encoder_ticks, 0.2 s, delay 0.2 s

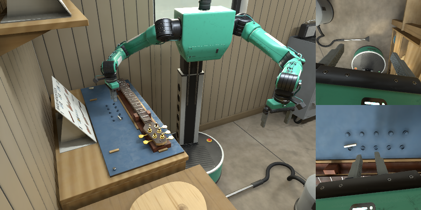R joints -55 35 56 125 61 -95 56, 177 -597 127, 1 0 -100, -93 -36 -1, 29. L joints 68 21 -66 72 66 -98 45, 701 130 198, 0 0 -100, 0 -100 0, 110. Torso joints 786. Base. Camera 1442 -557 833, -84 16 -52, 20 98 -2
1421,2450,2682,3465,2738,961,2680,29,2825,2289,1299,2868,2796,933,2558,110,786,0,0,2048

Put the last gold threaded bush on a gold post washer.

1406,2385,2734,3455,2731,951,2586,29,2824,2288,1298,2866,2795,934,2558,110,787,0,0,2048
